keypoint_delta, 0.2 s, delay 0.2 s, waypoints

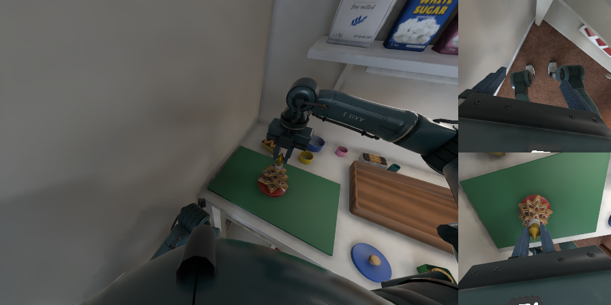R 166 370 352, -1 100 0, 87 1 -50, 22. L -84 601 164, 1 100 0, 98 -1 -21, 110. Base. Camera 1314, 0 70 71, 100 0 0

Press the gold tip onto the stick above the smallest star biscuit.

R500511500519501489481501511 L499500500502498502501500499 B499500500
